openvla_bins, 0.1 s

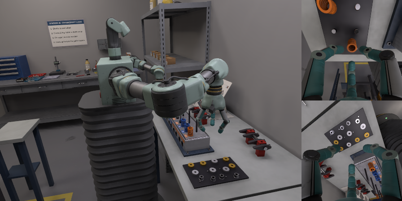R 256 111 799, 6 94 34, -64 -22 73, 59, tips 0 -38 146, 32 19 146, -32 19 146. L 81 -1 1564, 6 94 34, 64 22 -73, 41, tips 0 28 146, 25 -14 147, -25 -14 147. Base. Camera 625, -6 -94 -34

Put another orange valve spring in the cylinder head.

128 128 128 128 128 128 106 128 128 128 128 128 128 128 128 128 128 136 131 128 128 128 72 128 128 128 127 129 128 129 129 128 128 128 128
